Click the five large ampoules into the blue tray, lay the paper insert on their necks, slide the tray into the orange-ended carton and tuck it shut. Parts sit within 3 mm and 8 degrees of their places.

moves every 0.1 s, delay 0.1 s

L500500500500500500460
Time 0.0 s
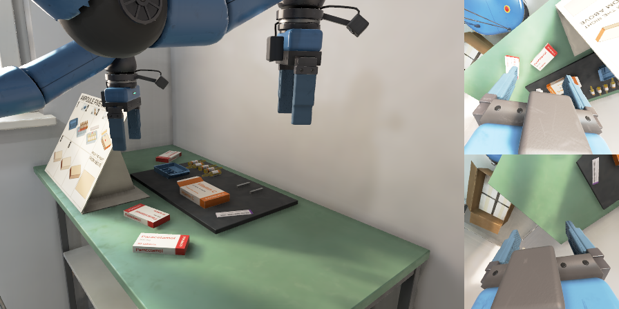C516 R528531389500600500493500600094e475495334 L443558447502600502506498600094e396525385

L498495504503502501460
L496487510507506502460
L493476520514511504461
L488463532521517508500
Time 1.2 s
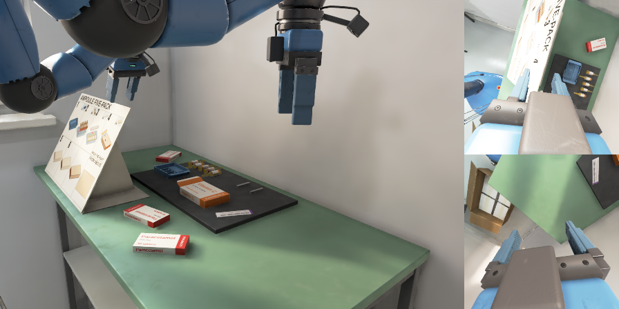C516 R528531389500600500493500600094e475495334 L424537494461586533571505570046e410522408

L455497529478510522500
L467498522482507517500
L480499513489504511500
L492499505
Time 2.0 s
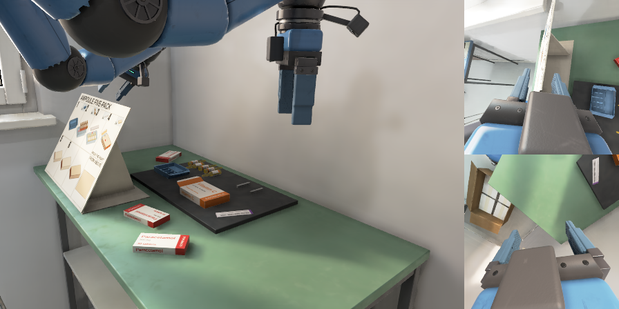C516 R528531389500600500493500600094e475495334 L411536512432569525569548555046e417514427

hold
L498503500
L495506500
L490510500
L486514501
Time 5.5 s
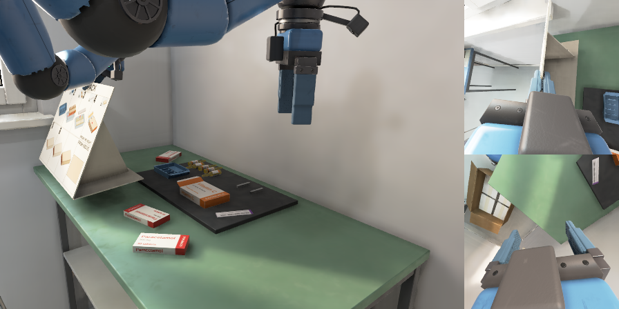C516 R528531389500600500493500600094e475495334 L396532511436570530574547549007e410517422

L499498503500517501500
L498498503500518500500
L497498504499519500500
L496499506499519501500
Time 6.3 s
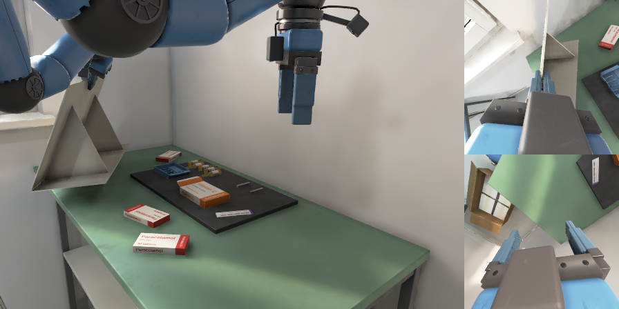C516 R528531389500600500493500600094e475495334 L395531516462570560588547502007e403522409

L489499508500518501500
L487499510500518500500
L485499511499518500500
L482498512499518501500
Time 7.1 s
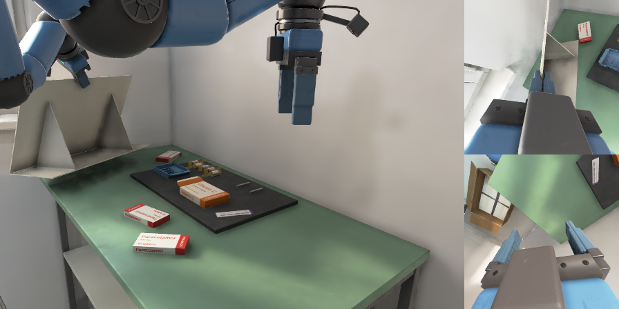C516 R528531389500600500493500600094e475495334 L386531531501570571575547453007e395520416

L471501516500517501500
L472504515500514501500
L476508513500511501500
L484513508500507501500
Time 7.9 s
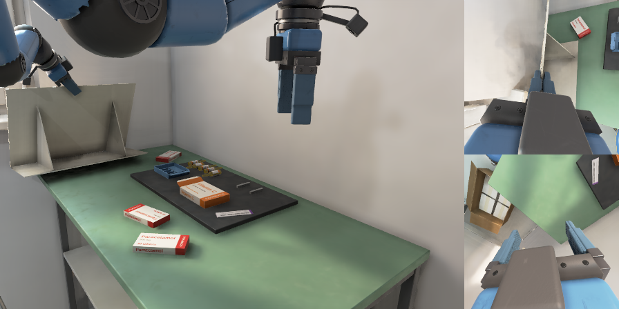C516 R528531390500600500493500600094e475495334 L373540546525569568556547432007e384513431

L512509493
L512507493500500501500
L511507493
L508506494
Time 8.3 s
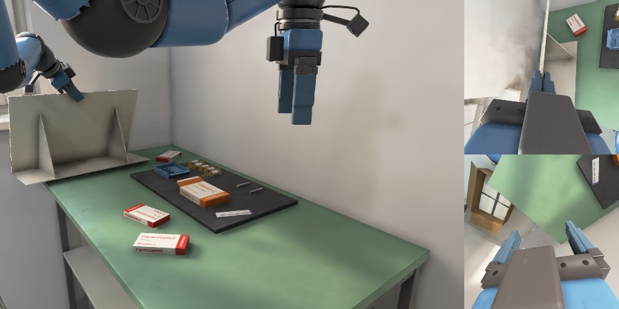C516 R528531389500600500493500600094e475495334 L377544541524569568556548432007e386516426

L505505496
hold
hold
L500501500
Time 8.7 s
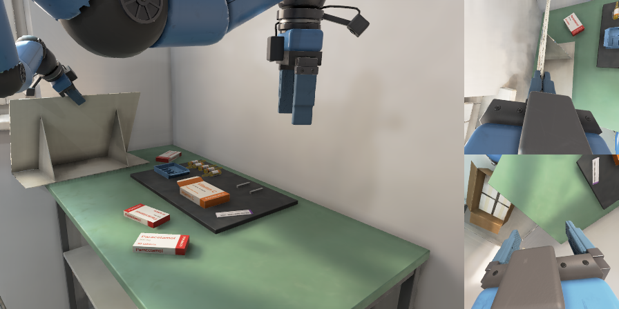C516 R528531389500600500493500600094e475495334 L379546539524569569555548432007e388517423

hold
L500502500499500499514
hold
hold
hold
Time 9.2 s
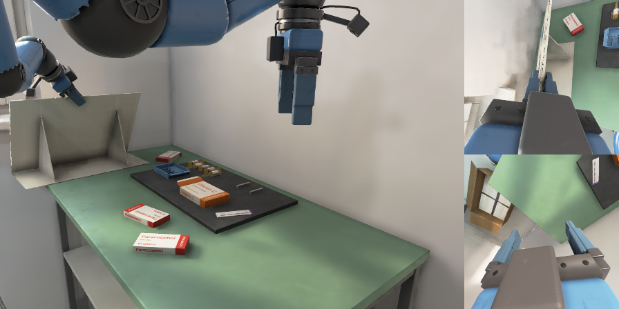C516 R528531389500600500493500600094e475495334 L379546539524569568556548432021e388517423

R500500499500501500500 L499498500
R502501495501505500500 L500494495
R506502489503511499500 L501488490
R511504480505520499500 L504482484499499499500
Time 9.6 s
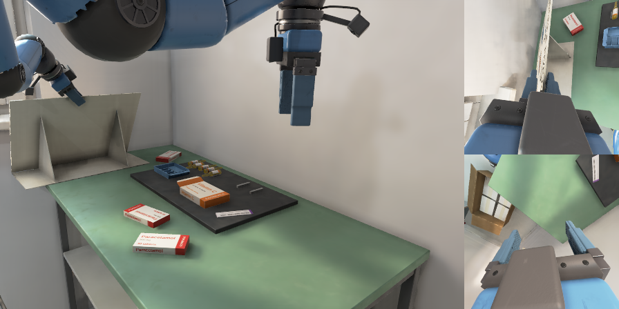C516 R528531388501600501499499600094e475496333 L378545538524569568556547432021e387517423

R514506473507527500500 L510477480499497496500
R516508469509532500500 L525483483498493490500
R518509467509534501500 L540492489496487484500
R518509466509535503500 L552500495495482480500
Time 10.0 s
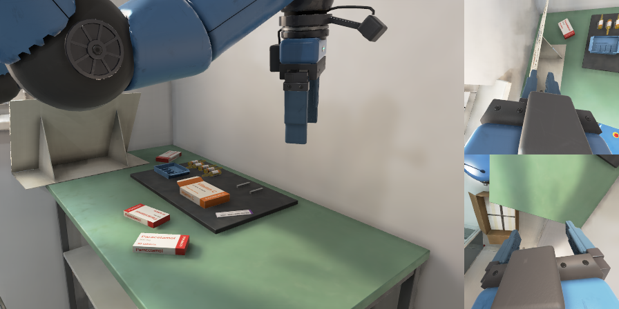C516 R530534374508599510541487590094e471506322 L383537528525571566565538434021e389519418

R518509467510535504500 L560505498494480477500
R518509468510534504500 L564507500493479476500
R517508468510534505500 L563507500492478476500
R517508466511534507500 L563507499492477477500
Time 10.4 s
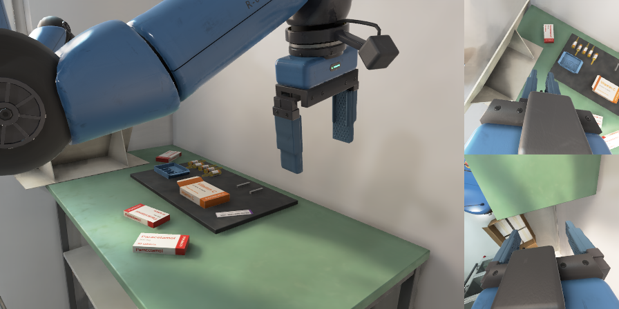C516 R533538358516597520581475554094e464515308 L408539518527577558589503455021e396522410

R517508466512533508500 L563506498492476478500
R517508467512533509500 L563506498492476478500
R517508467512533510500 L563506499491476478500
R517508467512532511500 L563507499490475479500
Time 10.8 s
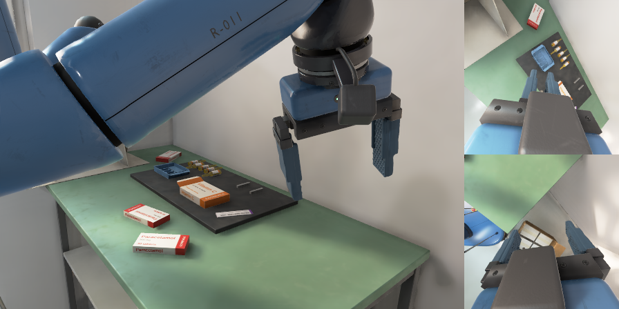C516 R535541341524592531597475501094e455520296 L434542508528582549596471493021e402523406

R517508467512531512500 L562507499490475480500
R517507469512530512500 L562506499490475480500
R515506472512526512500 L563506499490475481500
R511505478509519509500 L563506499489474482500
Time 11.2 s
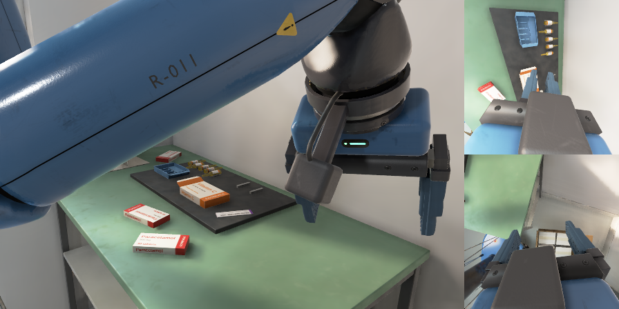C516 R537545325531586540587491452094e446523288 L460545498530587540581455537021e407522407

R507503486505512506500 L563506499489473482500
R503501494502506503500 L563506499488473482500
L563506499488474483500
L563506500488474484500
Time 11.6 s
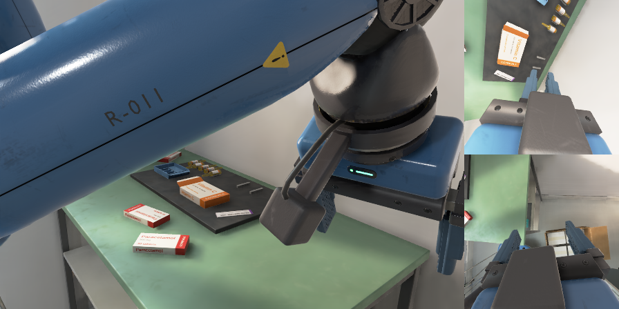C516 R537546319533584543578500438094e443524286 L486548488532590530549457576021e417520411

L563506499487473485500
R500500500 L562505498486472486500
L562505499486473487500
L560504499487474487500
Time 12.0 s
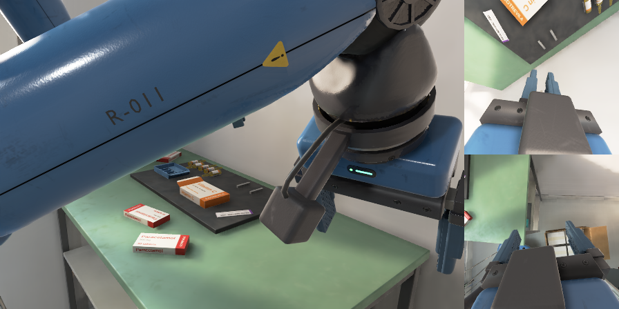C516 R537546320534584543578500438094e443524286 L512551477533592520507477597021e430514415

L556504499487475489500
L541503500490481492500
L526501500494488494500
L511500500
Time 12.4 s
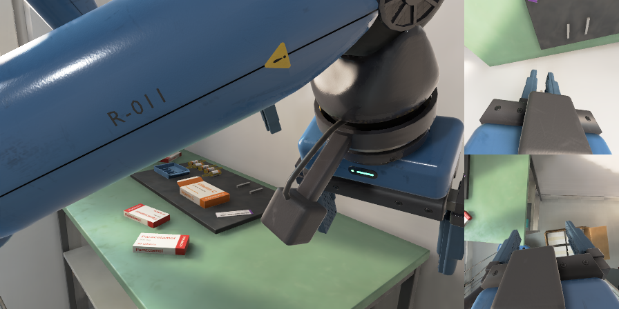C516 R538546320533584543579500438094e443524286 L532553469535593512475497597021e444506419

L503499500
hold
L499500501500499500500
L499500501
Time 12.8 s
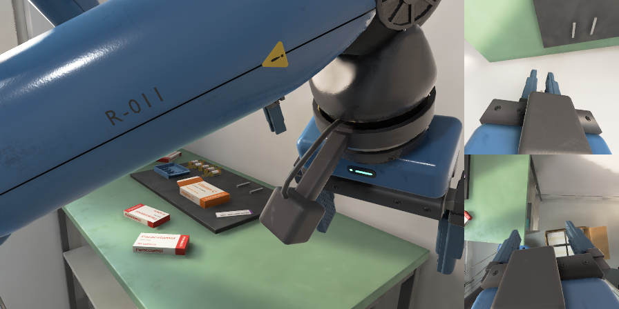C516 R537546320534584543579500438094e443524286 L534553469536593511472500596021e446505419

hold
B500501501
B503505509
B508512523
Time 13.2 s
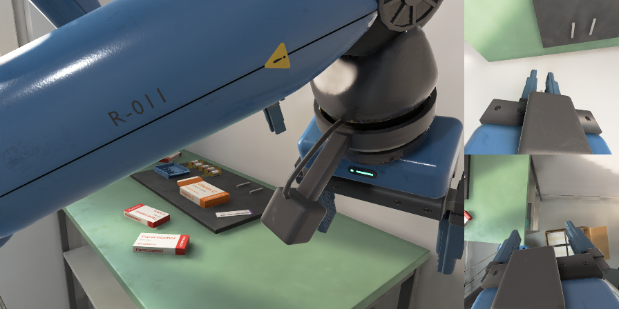C516 R538546320533584543579500438094e443524286 L534553470535593511471499596021e446505419

B514520539
B518528552
B521534561
B522536565
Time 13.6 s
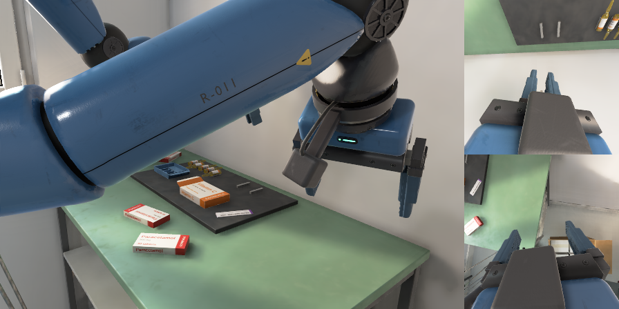C516 R541546350527584547586500449094e450524301 L517553497534593516458499591021e439505434

B521535565
B520533561
B517528553
B513520540
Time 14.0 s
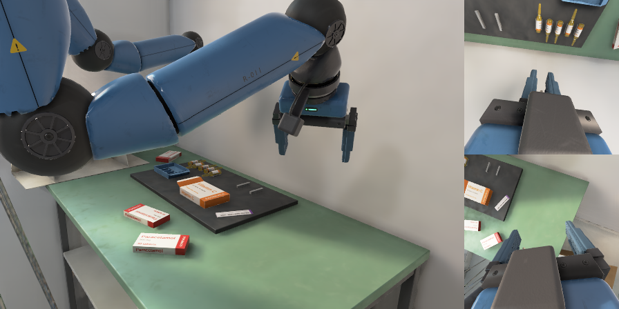C516 R537546401517584551595500469094e460524337 L483554540530593522440500580021e417505463

B508512524
hold
hold
hold
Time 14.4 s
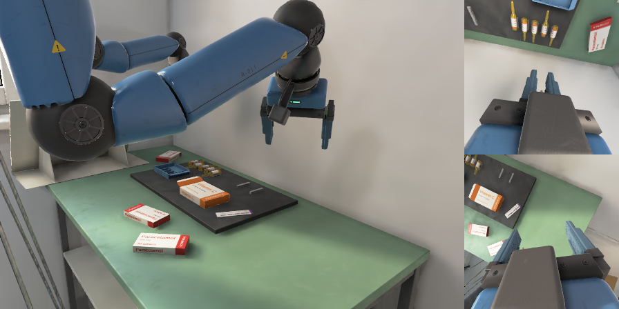C516 R535546411515584552596500473094e460524343 L475554547529593523437500578021e413505467

hold
hold
hold
hold
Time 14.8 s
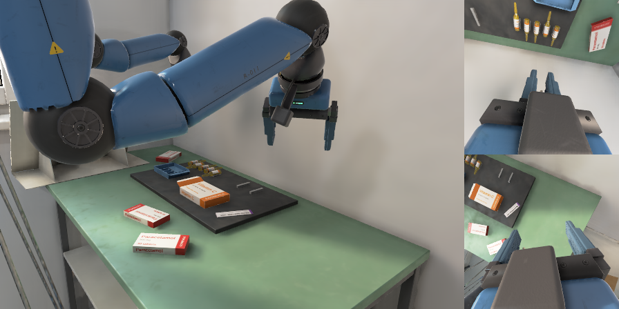C516 R535546409515584552596500473094e460524343 L475553546529593524437499578021e413505467

hold
hold
hold
R500500499 L500500499
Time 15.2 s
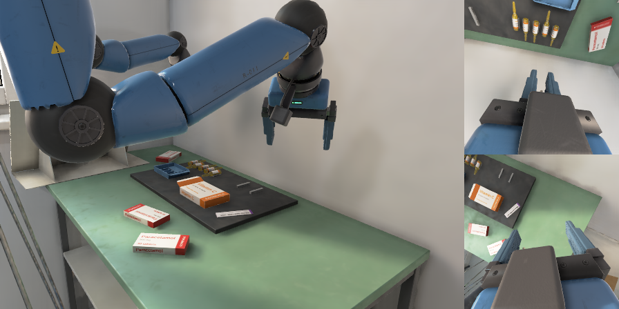C516 R535546410515584552596500473094e460524343 L475553546529593524437499578021e413505467

R500505500e500505500 L499505500e500505500
R499512501e500513500 L499513501e500513500
R499519501e500519500 L500520501e500519500
R500524500e499521500 L501524500e500521500
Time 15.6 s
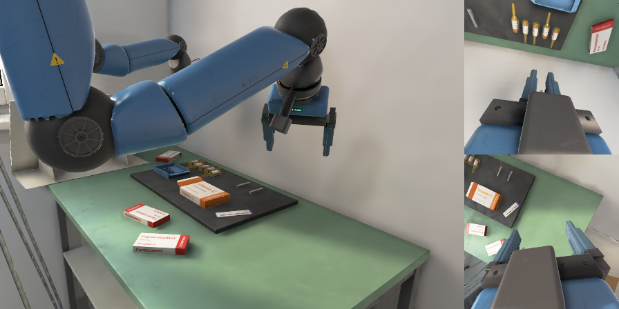C516 R535550409515584552596500473094e460526343 L475557546529593524437500578021e413507467

R501525499e499521499 L501524500e500521500
R500523499e499521500 L500523499e500521500
R499520500e500520500 L499520500e500521500
R499520500e500520500 L499519500e500520500
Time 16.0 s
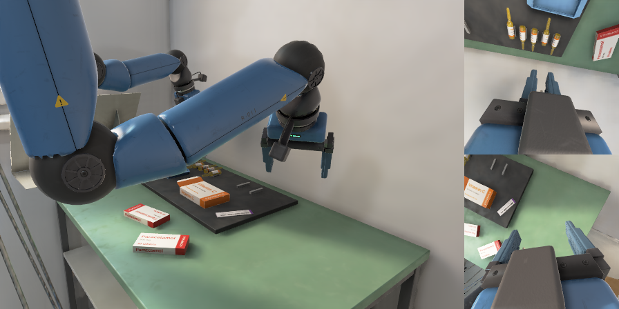C516 R535561409515584552596500473094e460536342 L475568546529593524437499578021e413517467

R500519500e500520500 L500518500e500520500
R500519500e500520500 L500519500e500520500
R500519500e500520500 L500519500e500520500
R500517500e501520501 L500517500e500520500
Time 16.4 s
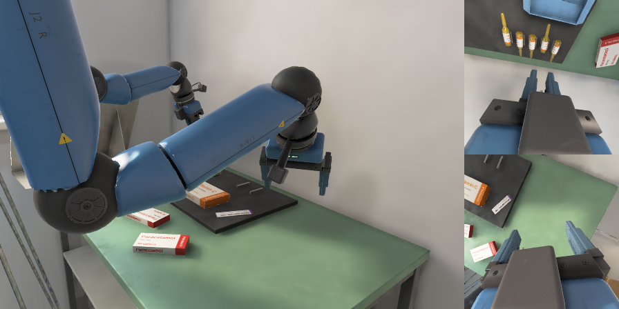C516 R535570410515584552596500473094e460545342 L475577546529593524437499578021e413526467

R500511500e502518501 L500511500e500518500
R500504500
hold
hold
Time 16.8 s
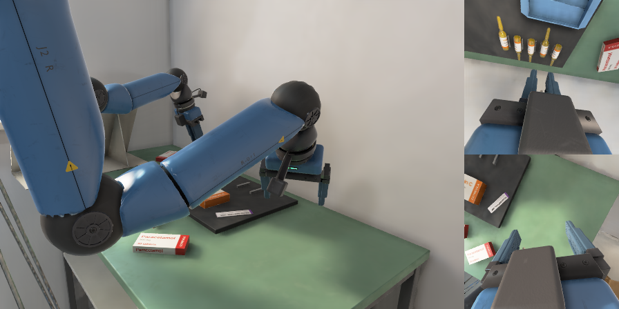C516 R535574410515584552596500473094e461552343 L475581547529593524437499578021e413533467

hold
hold
L500506499
L500513500
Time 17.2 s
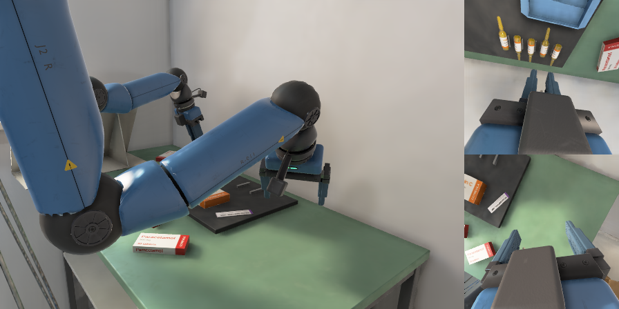C516 R535574410515584552596500473094e460551343 L475582546529593524437499578021e413532467

L501523501
L501530501
L501531500500501499500
L501528501
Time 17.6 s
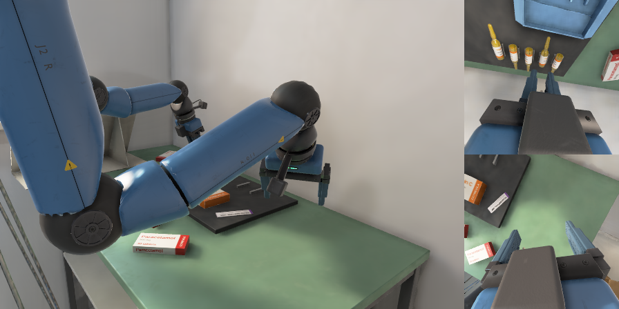C516 R535574410515584552596500473094e460551343 L476592547529593523437500578021e413532467

L501522501
L501516501
L501511500
L501507500
